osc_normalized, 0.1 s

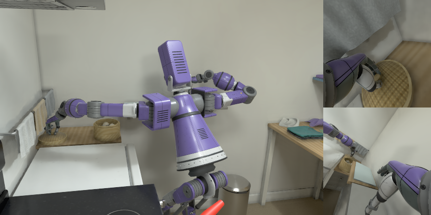R 353 -198 294, 31 35 -88, 59 66 47, 96, tips 15 -12 123, 21 106 124, 4 106 125, -13 107 122. L 600 638 50, 5 7 -100, -62 -78 -9, 15, tips 16 -33 123, 23 -63 124, 6 -62 125, -10 -41 58. Base. Camera -1124 892 724, 81 -51 -29, -53 -85 2

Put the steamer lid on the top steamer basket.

[0.000, 0.000, 0.000, 0.000, 0.000, 0.000, -1.00, 0.000, 0.000, 0.000, 0.000, 0.000, 0.000, 0.000, 0.000, 0.000, 0.000, 0.000, 0.000, -0.011, -0.024, 0.029, 0.000, 0.000, 0.000, 1.00, 0.000, -0.006, 0.001, 0.000, 0.000, 0.000, 0.000, 0.000, 0.000, 0.000, -0.006, -0.008, 0.000, 0.000, 0.000]
